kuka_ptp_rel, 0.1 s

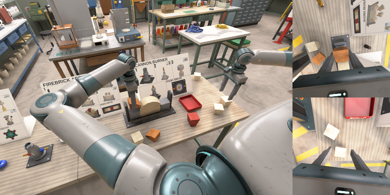R joints 85 76 -87 126 -92 88 -27, 450 -409 103, 0 1 -100, 97 -23 0, 80. L joints 90 37 -87 103 91 -93 -29, 600 178 144, 0 0 -100, 100 -8 0, 56. Torso joints 728. Base. Camera 51 313 693, 68 -28 -68, -41 -91 -4

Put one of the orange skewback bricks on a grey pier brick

R: PTP_REL {A1 -0.46, A2 0.33, A3 -0.13, A4 -0.15, A5 -0.37, A6 -0.46, A7 -0.45}
L: GRIP(45.3)
